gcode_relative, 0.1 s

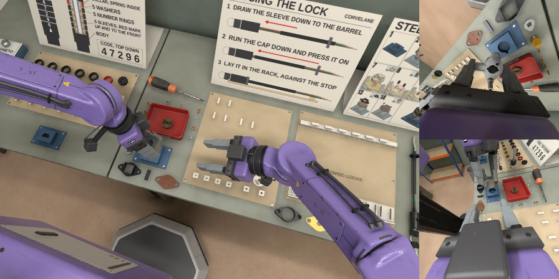R 403 -139 165, -7 88 -46, 100 8 0, 51. L 391 22 118, 2 -31 -95, 70 68 -21, 60. Base. Camera 218 -217 787, 34 13 -93, 34 -94 0

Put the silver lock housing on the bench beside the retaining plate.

T1 G91 G1 X0.4 Y12.5 Z-1.4 A2.9 B0.3 C-0.1 S50.7
T2 G91 G1 X1.6 Y-6.5 Z10.4 A-3.7 B3.6 C7.4 S49.6
